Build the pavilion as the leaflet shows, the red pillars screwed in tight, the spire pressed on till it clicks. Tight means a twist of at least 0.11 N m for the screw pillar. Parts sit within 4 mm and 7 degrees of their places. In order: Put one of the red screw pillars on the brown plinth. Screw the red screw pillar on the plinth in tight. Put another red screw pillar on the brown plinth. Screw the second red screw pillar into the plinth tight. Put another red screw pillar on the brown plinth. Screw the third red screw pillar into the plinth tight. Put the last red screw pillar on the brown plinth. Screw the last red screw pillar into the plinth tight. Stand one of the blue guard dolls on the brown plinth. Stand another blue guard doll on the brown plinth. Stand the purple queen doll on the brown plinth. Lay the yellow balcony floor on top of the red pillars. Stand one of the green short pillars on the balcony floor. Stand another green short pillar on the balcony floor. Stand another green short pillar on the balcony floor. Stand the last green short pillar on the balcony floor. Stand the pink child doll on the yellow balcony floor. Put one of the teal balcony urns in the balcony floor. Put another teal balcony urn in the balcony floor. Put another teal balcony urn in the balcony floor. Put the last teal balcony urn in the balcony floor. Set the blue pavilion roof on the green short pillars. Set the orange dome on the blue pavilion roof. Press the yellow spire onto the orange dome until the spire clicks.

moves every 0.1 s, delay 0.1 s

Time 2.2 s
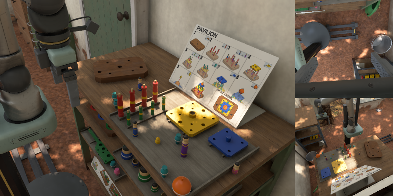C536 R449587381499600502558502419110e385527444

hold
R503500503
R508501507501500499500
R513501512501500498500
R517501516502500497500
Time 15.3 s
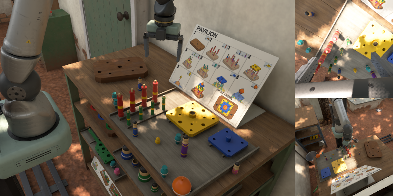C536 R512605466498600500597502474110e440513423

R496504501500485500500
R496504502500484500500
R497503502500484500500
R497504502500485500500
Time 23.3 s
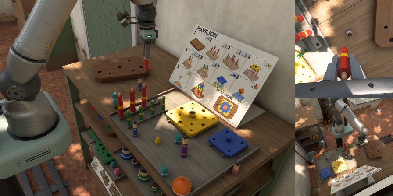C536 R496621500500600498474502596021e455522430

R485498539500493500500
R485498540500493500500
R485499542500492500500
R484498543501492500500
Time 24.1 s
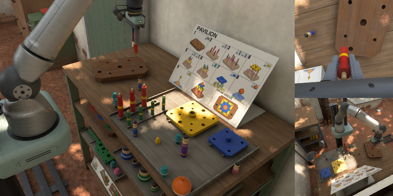C536 R483619536500600498453502588021e458533453

R495500514501497500500
R498500508
hold
hold
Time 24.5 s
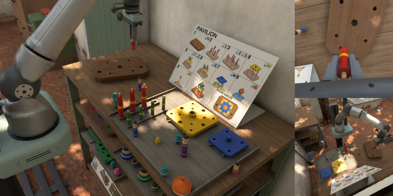C536 R480619542501600499449502586021e458536457

hold
R498502502500498500500
R497503506500496500500
R496505510500494500500
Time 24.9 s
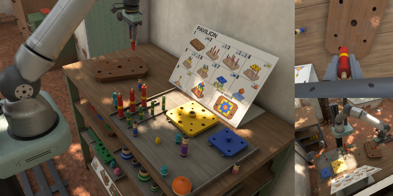C536 R479619543501600499448501585021e458536458

R495506512500491500500
R495507514500489500500
R494508516500488500500
R494510517500487500500
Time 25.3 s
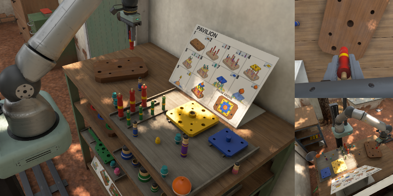C536 R477622549501600499436502577021e459540462

R495511516500486500500
R495511517500486500500
R493510517500487500500
R493509514500488500500
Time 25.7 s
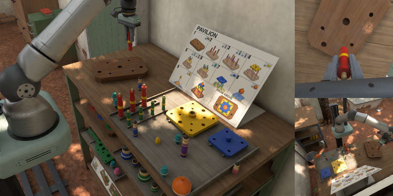C536 R474627556501600499421502562021e459547468

R495507511501490500500
R497506509501493500500
R497504507500495499500
hold
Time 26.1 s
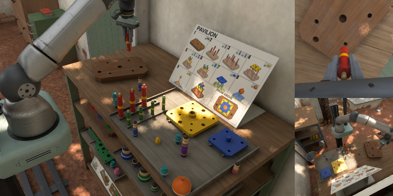C536 R472630561501600499414501551021e459551473

hold
R500500500
hold
hold
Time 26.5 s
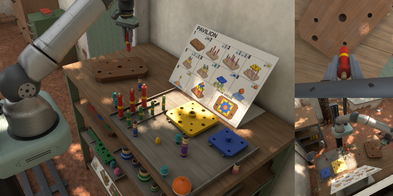C536 R472630561502600499413502550021e458552473

hold
R500503500
R500508501
R500513501
R500516500
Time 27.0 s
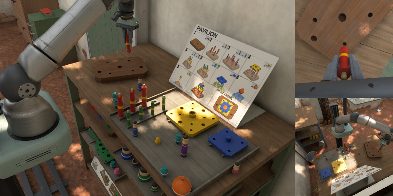C536 R472633562502600499413502550021e459553474

R499517501
R499516502
R499513501
R500509500
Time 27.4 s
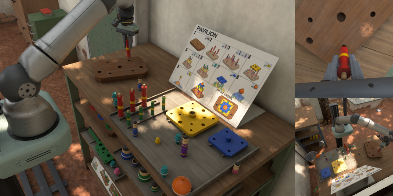C536 R471640562502600499413502550021e459555475

R500505500
hold
hold
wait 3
R500501499
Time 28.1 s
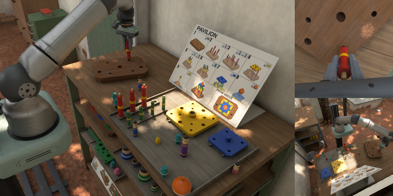C536 R471642562502600499413502550021e460556476

R500503499
R500503500
R500503501
R500502500
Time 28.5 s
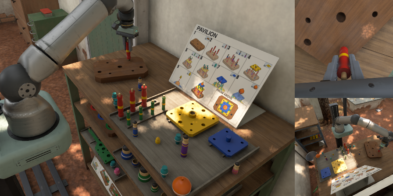C536 R471643562502600499413502550021e460557476

R500502500
hold
R500502500
R500502500500500500500
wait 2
R500502500500506500500
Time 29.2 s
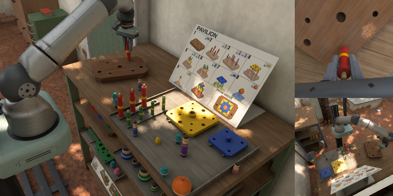C536 R471643562502600499413502550021e460557476

R500502500500513500500
R500502500500520500500
R501502499500527500500
R501502499500535500500
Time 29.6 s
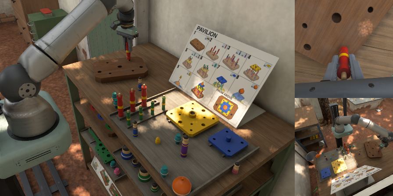C536 R471643562501600499423502564021e459556476

R500502500500540500500
R500502499500542500500
R500502499500544500500
R500502499500544500500
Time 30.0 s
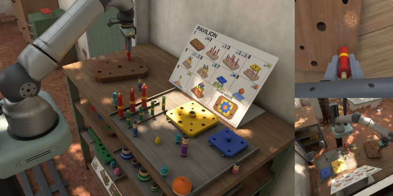C536 R472643562501600499470501595021e456554478

R500502499500544500500
R500502499500543500500
R500501499500543500500
R500501499500544500500
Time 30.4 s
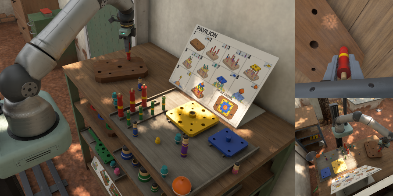C536 R472643562500600499535501594021e451552480

R499502498500544500500
R499502498500544500500
R499502498500542500500
R499502498500537500500
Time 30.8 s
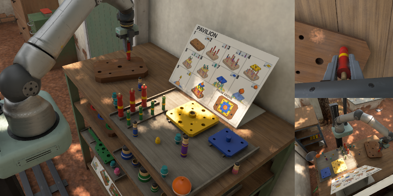C536 R472643562499600499585501553021e447551482

R499501498500531500500
R499501498500524500500
R499501498500517500500
R499501498500509500500
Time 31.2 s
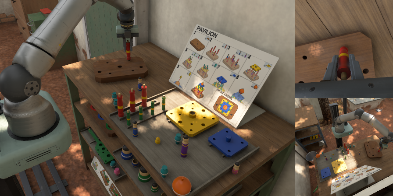C536 R472643562498600500600502509021e444550483

hold
hold
R499502498500506500500
R499502498500513500500
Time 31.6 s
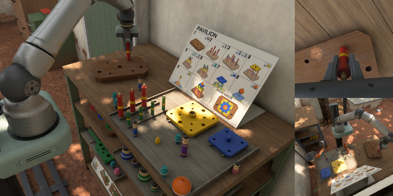C536 R472643562498600500600502501021e443550483

R499502498500520500500
R499502498500526500500
R499502498500533500500
R500502498500539500500
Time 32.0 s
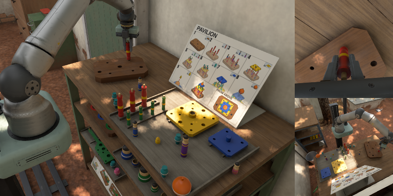C536 R472643562499600501596502473021e442550484

R499502498500541500500
R499501498500542500500
R499501498500542500500
R499501498500542500500
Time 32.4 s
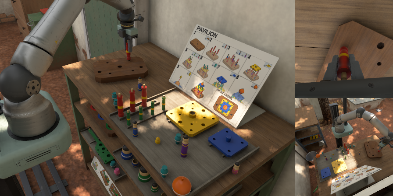C536 R472644562499600501564502423021e438550486

R499502498500542500500
R499502499500541500500
R499502499500541500500
R499502499500542500500
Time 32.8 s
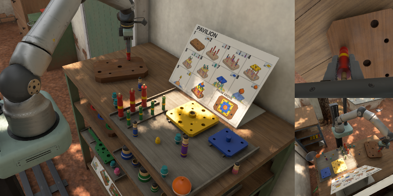C536 R471644562500600502507502400021e434550488

R499502499500542500500
R500502499500542500500
R500502500500542500500
R500502500500542500500
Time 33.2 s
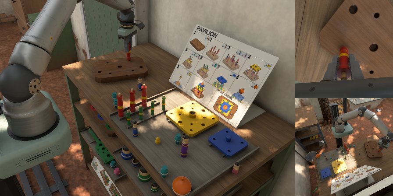C536 R471644562501600502447502415021e430550489

R500502500500541500500
R500502500500540500500
R500502500500536500500
R500501500500530500500
